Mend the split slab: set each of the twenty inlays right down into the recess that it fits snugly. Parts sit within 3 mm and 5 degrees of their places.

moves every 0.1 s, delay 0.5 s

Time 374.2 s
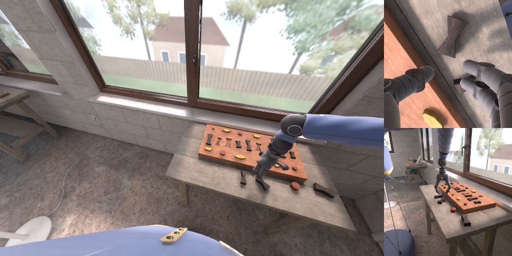C544 R598673335500600501421500439042t500467676i515531678m485532678e680546283

R499498499500500500500
hold
R499500499t500503500i500496500m500496500
R498506500t500504500m500495500
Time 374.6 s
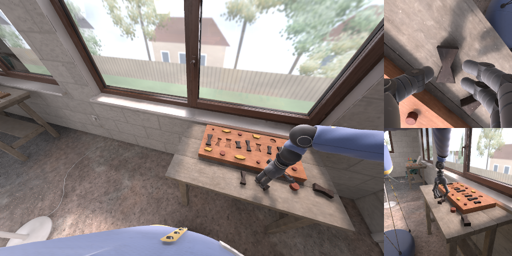C544 R604679327500600500410500456042t500467676i515531678m485532678e685551272

R498512501i500496500m500495500
R499515501t500504500i500496500m500495500
R499515500t500504500i500496500m500495500
R498511499i500496500m500495500
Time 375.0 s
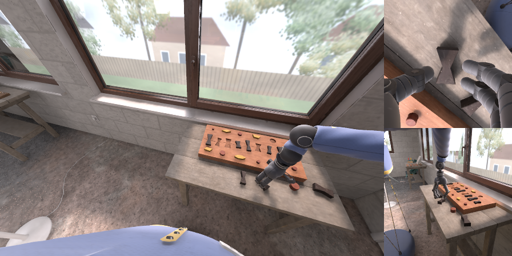C544 R604679327500600500410500456042t500467676i515531678m485532678e685551272

R498506498t500504501i500496500m500495500
Rt500504501i500496500m500495500
R499500499t500504500i500496500m500495500
R499499499t500505500i500496500m500495500
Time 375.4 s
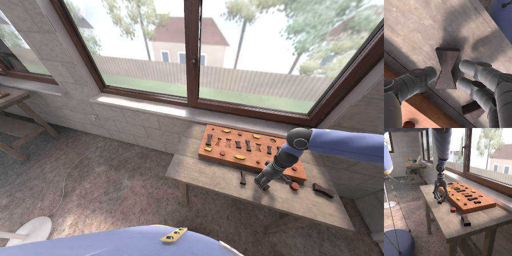C544 R604686328500600499410500456030t500472676i515526678m485525678e685555274

Rt500501500i500496500m500499500
Rt500503499i500499500m500498499
Rt500508497i500495498m500493497
R499499499t500514495i500491497m500489496
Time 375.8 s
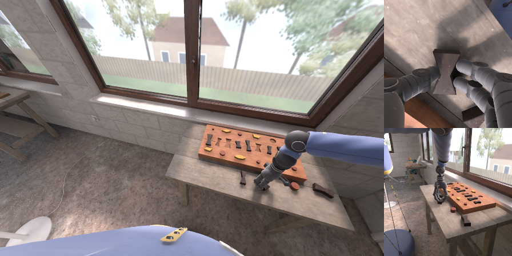C544 R604688327500600500410500456021t500477677i515521678m485519678e685557274

Rt500515494i500490496m500488496
R499498499i500489496m500488496
R499495499
R499487500m500487496e502491497
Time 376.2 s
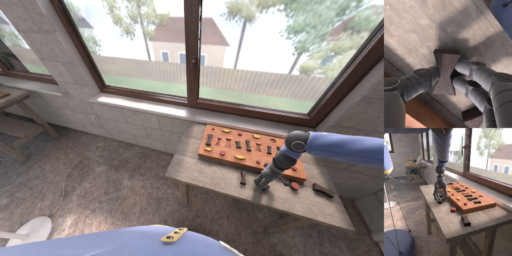C544 R604688327500600500410500456018t500478677i515520678m485518678e685557274

R499477504500502500500
R501465516500507500500
R504459531500512500500
R509470547500518500500e492482516
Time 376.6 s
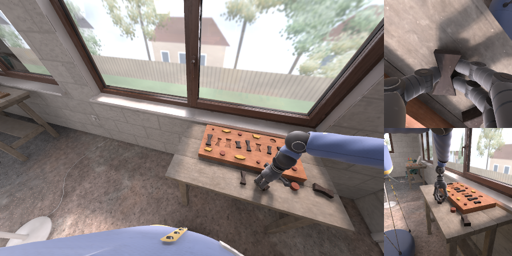C544 R604688327500600500410500456016t500479676i515519678m485518678e685557273

R513485560499523500500
R514495565499525500500
R514499565500525499500e484502531
R513501563501524499500e483503531
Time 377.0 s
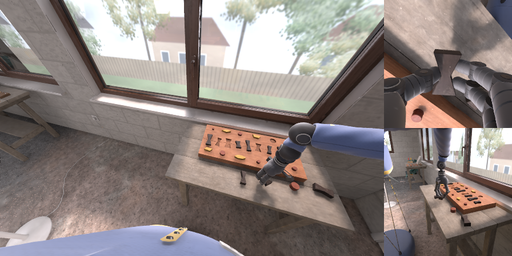C544 R605676332500600500407500463016t500479676i515519678m485517678e685551273

R512502560501523499500e480507532
R511506552501521499500e482511528
R509510543502517499500e484511523
R506508526502511499500e491508514
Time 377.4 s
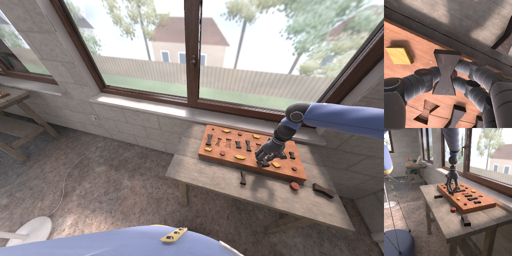C544 R611671362499600499400499501016t500479676i515519678m485517678e678546287

R503506511501505499500
hold
R499500500
hold
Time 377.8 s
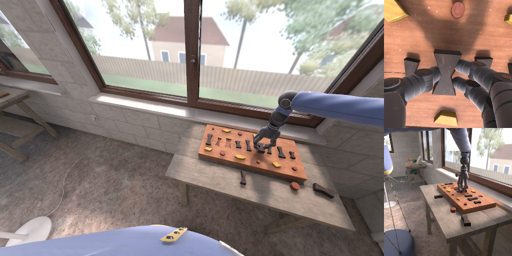C544 R617674385499600499405500532016t500479676i515519678m485517678e670549300

Rt500504499i500499500m500493497
Rt500503500m500494498
Rt500501500m500498499
R498502499t500499500i500501500m500501500
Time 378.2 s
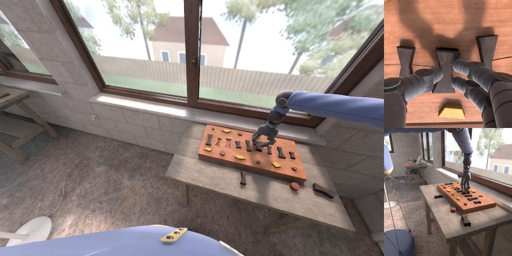C544 R618675388500600499407500537006t500484674i515513676m485514677e668551301

Rt500498500i500503500m500503500
Rt500496500i500504500m500504500
R498501499t500496500i500505500m500505500
R498498499t500487502i500512502m500514501
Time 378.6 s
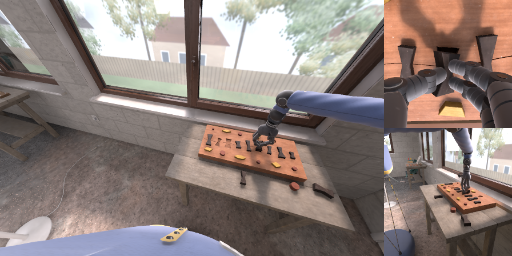C544 R618675389500600499407500537002t500486674i515510675m485512677e668550302

R498493499t500485503i500512503m500514501
R498488499i500510503m500509501
R499487500501500500500t500497501i500506501
R499489500i500503501
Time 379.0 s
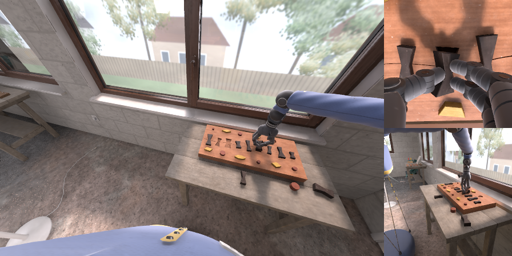C544 R618675389500600500407500537008t500483673i515513675m485515677e668550302

Ri500502500
R499497500
Ri500501500
hold
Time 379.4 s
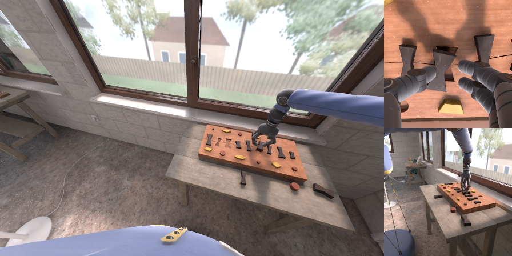C544 R618672388500600500407500536036t500469676i515526678m485528678e669549301

Rt500497500i500504500m500504500
R500496499500502499500e500496501
R502494499500505499500m500503500e497491503
R505495499500509500500e499489500
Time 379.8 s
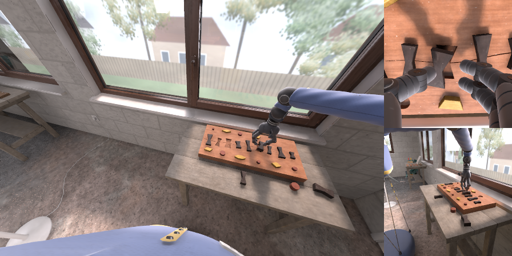C544 R618671389500600500407500537035t500470676i515528678m485528678e669548300

R508498499500512500500e502495497
R507497499500509500500
R503498499500505500500
hold
R499498499500501500500
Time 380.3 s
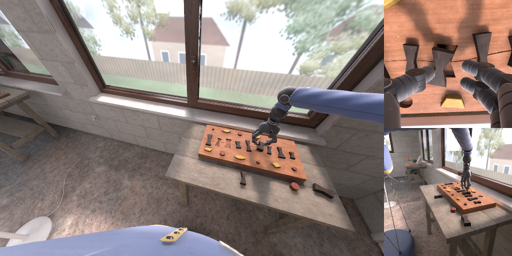C544 R619669389501600500409500542041t500467676i515531678m485532678e669544301

R499498499
hold
R499500500t500503500i500497500m500496500
R499505500t500504500i500496500m500495500
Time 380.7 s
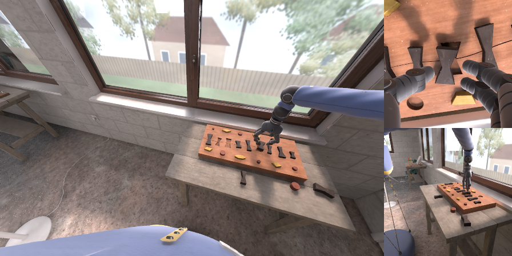C544 R621668388500600500414500552042t500467676i515531678m485532678e669543300

R498511500i500496500
R498514499t500504500i500496500m500495500
R498514499t500504500i500496500m500495500
R499509499t500504500i500496500m500495500
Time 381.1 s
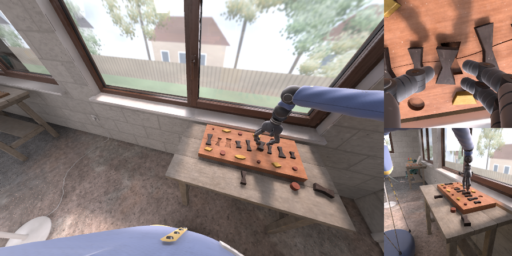C544 R621668388500600500415500552042t500467676i515531678m485532678e670543299

R499505499t500504500i500496500m500495500
R499502499t500504500i500496500m500495500
Rt500504500i500496500m500495500
Rt500504500i500496500m500495500
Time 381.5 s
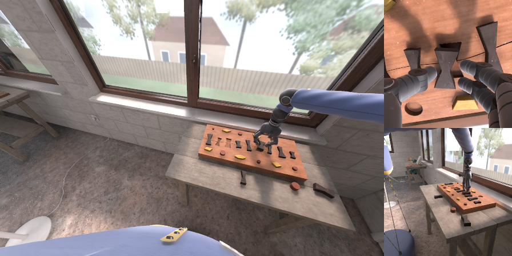C544 R621674388500600500415500552031t500472676i515527678m485526678e669547301

R499498500t500499500i500496500m500499500
Rt500502499i500498499m500498499
R498499500t500508497i500495498m500494497
R498497499t500515495i500492497m500490496
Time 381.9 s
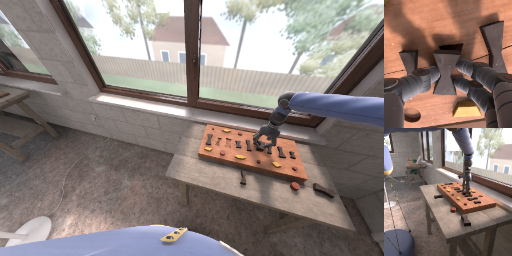C544 R621677388500600500415500552021t500477676i515522678m485520678e669548301

R499494499t500514495i500491497m500490496
R499489499i500490497m500490497
R499486499t500513495m500489496
R498486499500498500500e499492501
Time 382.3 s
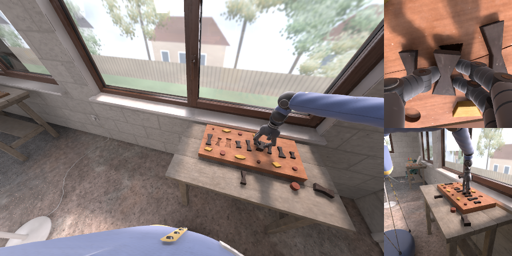C544 R621677389500600500415500552020t500477676i515520678m485519678e669548301

R496489500499495500500
R493493500500492500500
R491498499500489499500
R492498500500491499500
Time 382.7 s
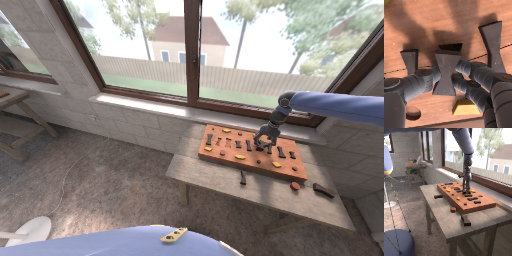C544 R621675388500600500415500552017t500479676i515520678m485518678e669547300

R494500499500494500500
R497505499
R498509499
R498508499
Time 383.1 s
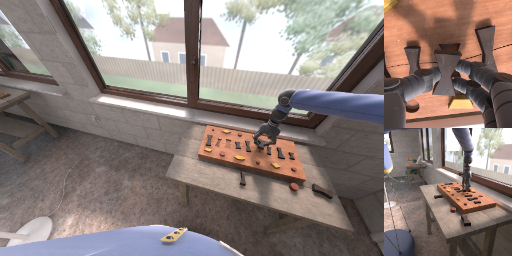C544 R620673389500600500411500546016t500479676i515519678m485518678e669546301

R499504499
R499501499
hold
hold
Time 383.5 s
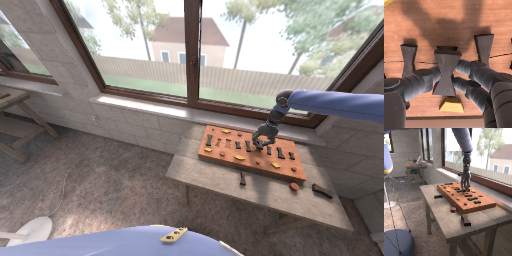C544 R618674388500600500407500537016t500479676i515519678m485518678e668546302

hold
hold
hold
R499500498502498500500
